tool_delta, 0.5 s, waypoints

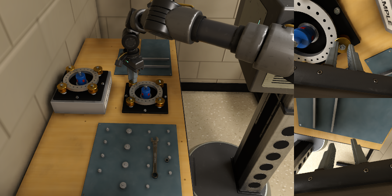R 98 568 1131, 0 100 -1, -41 0 91, 36. L -66 671 853, 0 100 0, -67 0 75, 21. Base. Camera 727, 0 68 73, 100 0 0

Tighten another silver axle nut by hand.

R500500500 L500499500500500412500 B500500500
